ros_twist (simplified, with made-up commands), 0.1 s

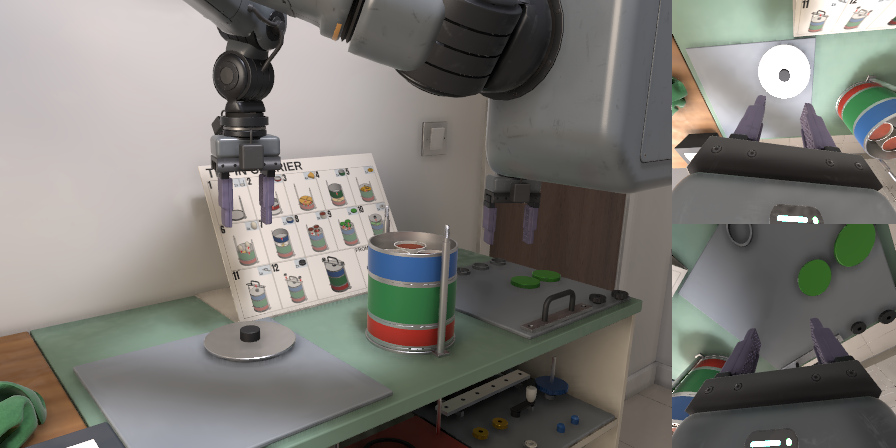R 336 -273 124, 0 1 -100, -51 -86 -1, 71. L 419 266 217, 0 0 -100, -25 -97 0, 50. Base. Camera -370 693 414, 78 -59 -23, -60 -80 1

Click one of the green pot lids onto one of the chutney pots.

right_twist: {linear: {x: 0.005, y: -0.185, z: -0.100}, angular: {x: 0.02, y: 0.02, z: -0.63}}
right_gripper: {position: 0.071}
left_twist: {linear: {x: 0.000, y: 0.000, z: 0.000}, angular: {x: 0.00, y: 0.00, z: 0.00}}
left_gripper: {position: 0.050}
cmd_vel: {linear: {x: 0.000, y: 0.000}, angular: {z: 0.00}}
